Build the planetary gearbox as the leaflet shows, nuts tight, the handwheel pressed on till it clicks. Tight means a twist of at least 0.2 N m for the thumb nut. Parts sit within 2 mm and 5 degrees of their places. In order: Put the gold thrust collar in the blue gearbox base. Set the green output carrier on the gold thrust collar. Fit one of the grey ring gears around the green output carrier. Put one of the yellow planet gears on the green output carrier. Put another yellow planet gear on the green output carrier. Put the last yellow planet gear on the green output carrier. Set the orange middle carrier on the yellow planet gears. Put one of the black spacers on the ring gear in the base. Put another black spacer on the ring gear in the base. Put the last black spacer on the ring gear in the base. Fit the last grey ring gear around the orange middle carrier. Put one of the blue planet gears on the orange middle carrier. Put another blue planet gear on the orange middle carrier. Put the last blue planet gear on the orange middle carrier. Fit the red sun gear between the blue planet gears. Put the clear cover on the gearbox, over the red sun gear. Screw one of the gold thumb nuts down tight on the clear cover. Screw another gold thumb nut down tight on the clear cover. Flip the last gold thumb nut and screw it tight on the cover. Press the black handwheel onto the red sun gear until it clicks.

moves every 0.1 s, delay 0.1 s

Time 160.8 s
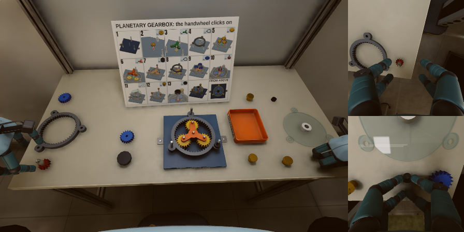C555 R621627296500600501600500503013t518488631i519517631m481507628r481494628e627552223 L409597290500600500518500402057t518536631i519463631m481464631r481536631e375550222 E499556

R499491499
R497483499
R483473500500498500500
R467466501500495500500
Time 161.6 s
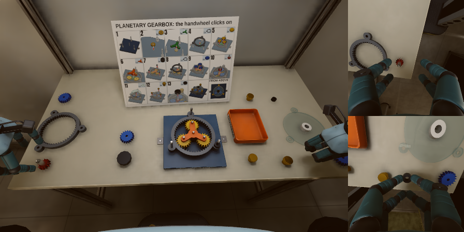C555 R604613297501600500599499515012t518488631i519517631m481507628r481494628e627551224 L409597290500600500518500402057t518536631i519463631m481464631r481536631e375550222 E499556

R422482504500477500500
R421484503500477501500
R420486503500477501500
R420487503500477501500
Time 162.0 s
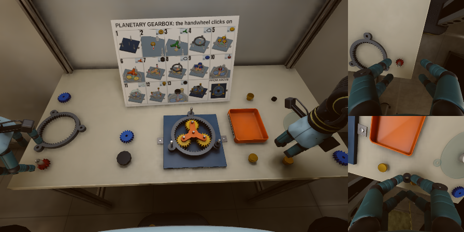C556 R580607299501600500592499539012t518488631i519517631m481507628r481494628e629548238 L409596290500600500518500402057t518536631i519463631m481464631r481536631e375550222 E499556

R419488503499477501500e479479582
R419489503499476502500e468479583
R419490503500476501500e457477582
R419492503500476501500e449480577
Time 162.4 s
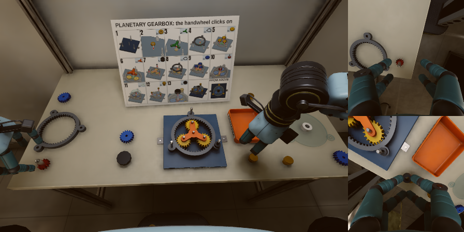C556 R554603301502600500579499562012t518488631i519517631m481507628r481494628e623541264 L409596290500600500518500402057t518536631i519463631m481464631r481536631e375550222 E499556

R419493503500477501500e440482571
R419494503500477502500
R420495503500479502500
R422497502500481502500
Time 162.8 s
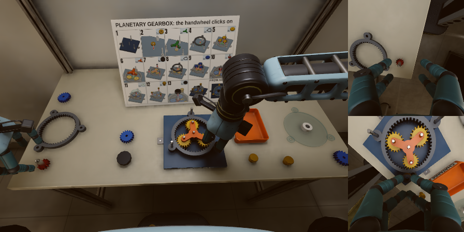C556 R528601302502600500560499580012t518488631i519517631m481507628r481494628e605535288 L409596290500600500518500402057t518536631i519463631m481464631r481536631e375550222 E499556

R431500501500487502500
R443504501500492502500
R463508500
R481511500
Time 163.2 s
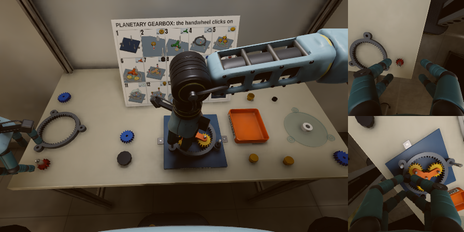C556 R507601303502600499548500588012t518488631i519517631m481507628r481494628e584535301 L409596290500600500518500402057t518536631i519463631m481464631r481536631e375550222 E499556

R494510499
R499507499
hold
hold
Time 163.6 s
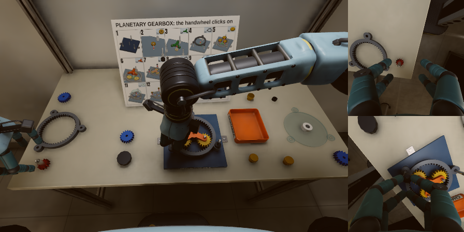C556 R504604303500600500548500588012t518488631i519517631m481507628r481494628e579536303 L409596290500600500518500402057t518536631i519463631m481464631r481536631e375550222 E499556

hold
hold
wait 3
R502500499
hold
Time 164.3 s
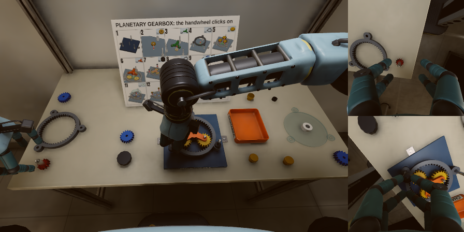C556 R504604303500600500548500588012t518488631i519517631m481507628r481494628e579537303 L409596290500600500518500402057t518536631i519463631m481464631r481536631e375550222 E499556

hold
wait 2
R501499498
R501499496
R501501496
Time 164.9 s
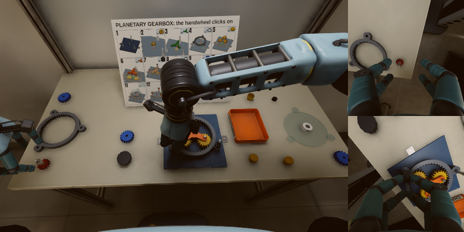C556 R504604303500600500548500588012t518488631i519517631m481507628r481494628e579537303 L409596290500600500518500402057t518536631i519463631m481464631r481536631e375550222 E499556

R501503496
R501506498
R501507498
R501507499
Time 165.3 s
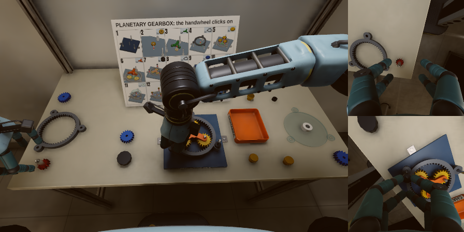C556 R504606302500600500548500588012t518488631i519517631m481507628r481494628e579537303 L409596290500600500518500402057t518536631i519463631m481464631r481536631e375550222 E499556

R501507499
R501507499
R501507499
R501507499
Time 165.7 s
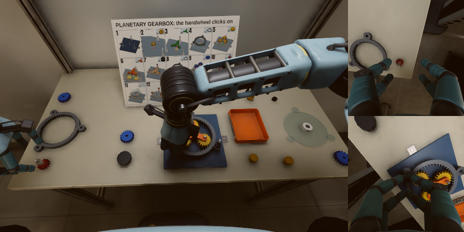C556 R504608302500600500548500588012t518488631i519517631m481507628r481494628e579538303 L409596290500600500518500402057t518536631i519463631m481464631r481536631e375550222 E499556

R501507499
R501508499
R501508499
R501507499
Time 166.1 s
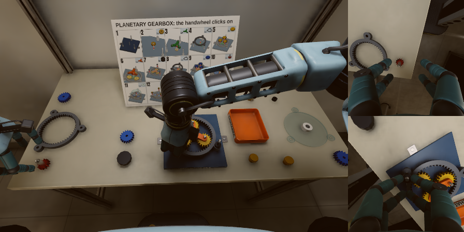C556 R504611302500600500548500588012t518488631i519517631m481507628r481494628e579539303 L409596290500600500518500402057t518536631i519463631m481464631r481536631e375550222 E499556

R501507499
R501507499
R501507499
R501507499e498500500
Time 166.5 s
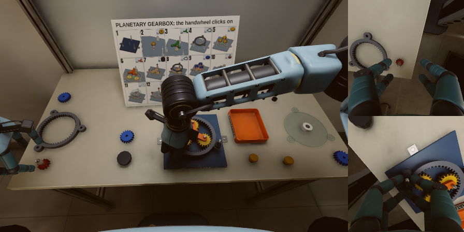C556 R504613302500600500548500588012t518488631i519517631m481507628r481494628e579541304 L409596290500600500518500402057t518536631i519463631m481464631r481536631e375550222 E499556

R501507499 Le500500501
R501505499
hold
hold
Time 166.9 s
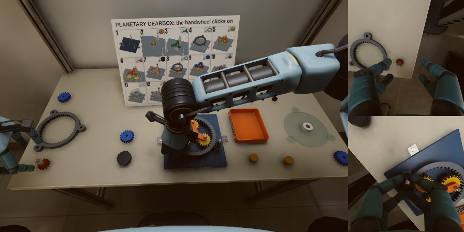C556 R504615302500600500548500588012t518488631i519517631m481507628r481494628e578540304 L409596290500600500518500402057t518536631i519463631m481464631r481536631e375551222 E499556

hold
Rt500506498i500490497m500497499
R501499500t500502499i500496499m500499499r500501499
R501498500t500499500i500501500m500501500r500499500
R501497499t500497500i500503500m500503500r500497500
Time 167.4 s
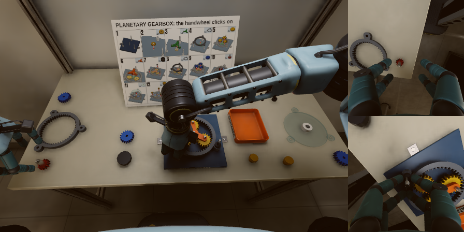C556 R504615302500600500548500588014t518488631i519517631m481507628r481493628e578540304 L409596290500600500518500402057t518536631i519463631m481464631r481536631e375550222 E499556

R501491499t500495500i500505500m500505501r500495501
R502482499t500490500i500509500m500511502r500488502
R505467501t500492500i500506500m500512502r500488502
R511457504500501500500i500501500r500490502
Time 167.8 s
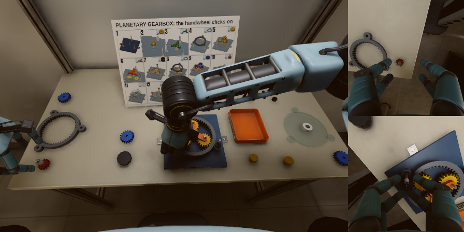C556 R504612303500600500548500588027t518480631i519523631m481514630r481487630e578539303 L409597290500600500518500402057t518536631i519463631m481464631r481536631e375550222 E499556

R529462515500505500500m500506501r500494501
R549475525500510500500m500504501r500496501
R565488534500517500500
R572496537500521500500
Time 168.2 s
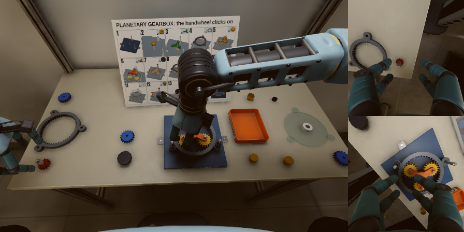C556 R517601309499600500555500583030t518477631i519523631m481522631r481478631e592535298 L409597290500600500518500402057t518536631i519463631m481464631r481536631e375550222 E499556

R574499538500524499500r500499500
R574501538500525499500
R573501537500525499500
R574502537500525499500
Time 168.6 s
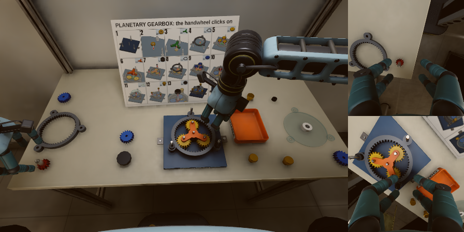C556 R536600320499600500573501568030t518477631i519523631m481522631r481478631e604536289 L409596290500600500518500402057t518536631i519463631m481464631r481536631e375550222 E499556

R574503538500525499500
R574504538500525499500e520504477
R574504538500525499500
R574505538501525499500
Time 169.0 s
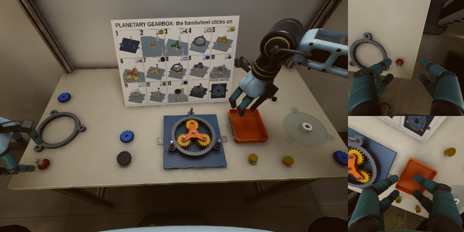C556 R560601333499600499589501545030t518477631i519523631m481522631r481478631e614539280 L409596290500600500518500402057t518536631i519463631m481464631r481536631e375550222 E499556

R574505538501525499500
R574506538501525499500
R573507537500524499500
R570508535500522499500
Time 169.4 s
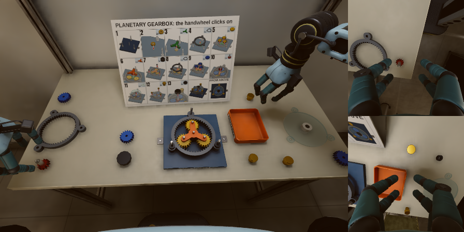C556 R583603345499600500598501519030t518477631i519523631m481522631r481478631e617540276 L409596290500600500518500402057t518536631i519463631m481464631r481536631e375550222 E499556

R562510531501516499500
R551512525
R534514516
R518515508501501498500
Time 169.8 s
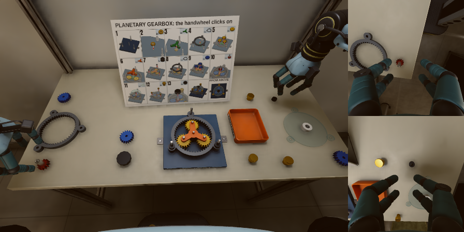C556 R602606355498600499600502503030t518477631i519523631m481522631r481478631e614542279 L409596290500600500518500402057t518536631i519463631m481464631r481536631e375550222 E499556

hold
R502506500
hold
hold
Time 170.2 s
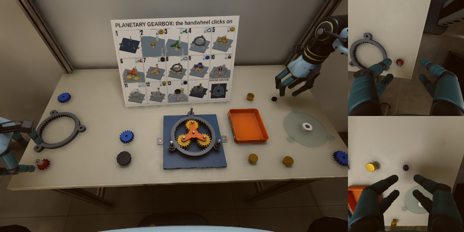C556 R605609356500600500600500502030t518477631i519523631m481522631r481478631e613544281 L409596290500600500518500402057t518536631i519463631m481464631r481536631e375550222 E499556

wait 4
R499499499
hold
hold
hold
R500505499
R499512500e497501503
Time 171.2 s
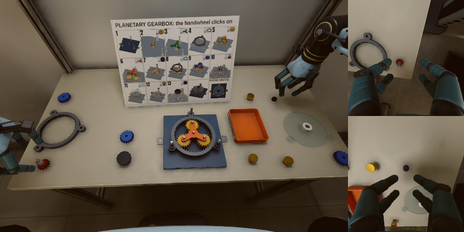C556 R605610356500600500600500502030t518477631i519523631m481522631r481478631e613544281 L409596290500600500518500402057t518536631i519463631m481464631r481536631e375550222 E499556

R499524500
R499533500500499500500
R500538499
R500535499
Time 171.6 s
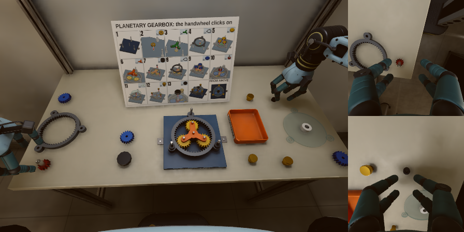C556 R604618357500600500600500503030t518477631i519523631m481522631r481478631e612546282 L409597290500600500518500402057t518536631i519463631m481464631r481536631e375550222 E499556

R500527499
R500518499
R500510499
R500505499
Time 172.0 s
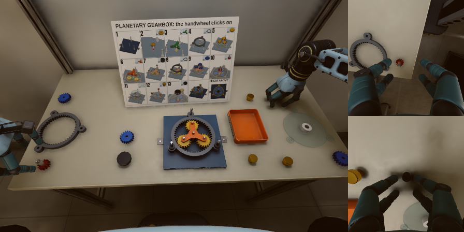C556 R604627357500600500600500503030t518477631i519523631m481522631r481478631e611550283 L409597290500600500518500402057t518536631i519463631m481464631r481536631e375550221 E499556

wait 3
R501502499
R501503499
hold
hold
Rt500505500i500495500m500495500r500505500
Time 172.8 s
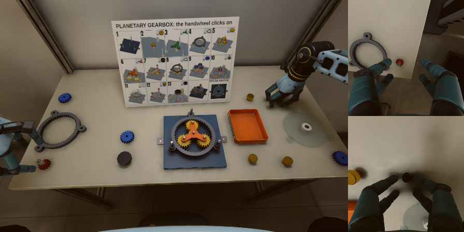C556 R605627357500600500600500503029t518477631i519523631m481522631r481478631e611550284 L409597290500600500518500402057t518536631i519463631m481464631r481536631e375550222 E499556

hold
Rt500505500
Rt500505500i500495500m500495500r500505500
Rt500505500i500495500m500495500r500505500
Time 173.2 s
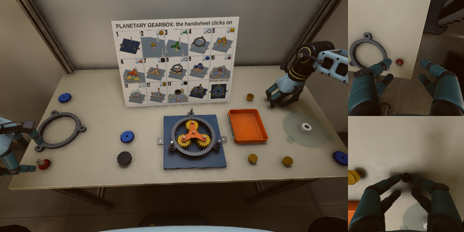C556 R605627357500600500600500503021t518482631i519519631m481519631r481481631e611550284 L409597290500600500518500402057t518536631i519463631m481464631r481536631e375550222 E499556

Rt500505500i500495500m500495500r500505500
Rt500505500i500495500m500495500r500505500
Rt501500500i500499500m500495500r500505500
Rt500501500i500498500m500499500r500501500
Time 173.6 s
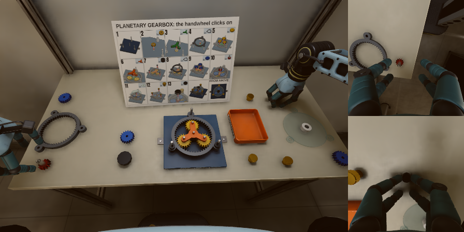C555 R605627357500600500600500503015t518486632i519517632m481514631r481486631e611550284 L409597290500600500518500402057t518536631i519463631m481464631r481536631e375550222 E499556

Rt500504498i500493497m500495498r500504498
Rt500508497i500488495m500492496r500508496
Rt500509497i500487495m500490496r500509496
Rm500493497
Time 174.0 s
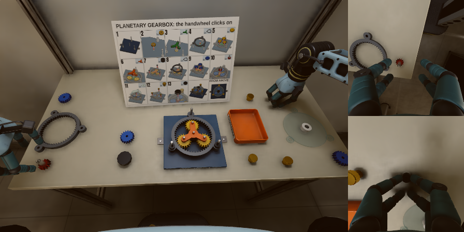C556 R605627357500600501600500503013t518487631i519516631m481508629r481492629e611550284 L409597290500600500518500402057t518536631i519463631m481464631r481536631e375550222 E499556

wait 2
R501501498
R501498498
R501492498
R499484498
R487471495500496500500
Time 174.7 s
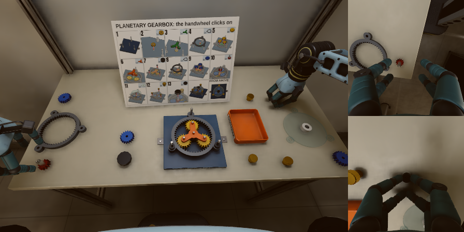C556 R605627357500600500600500503013t518487631i519516631m481506628r481493628e611550283 L409597290500600500518500402057t518536631i519463631m481464631r481536631e375550222 E499556

R473462491500491500500
R455461487500484500500
R443464483500478500500e501484499
R434470481499473500500e497486503
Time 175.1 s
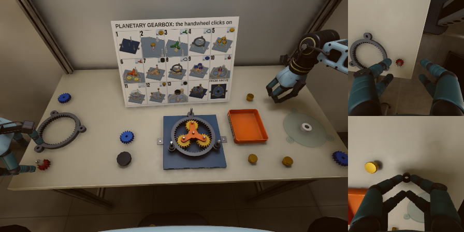C556 R598617355500600501599500511013t518487631i519516631m481506628r481493628e613546281 L409597290500600500518500402057t518536631i519463631m481464631r481536631e375550222 E499556

R429474480499471500500e493487507
R427478479499471500500e489488511
R426481479499471501500
R426483478499471501500
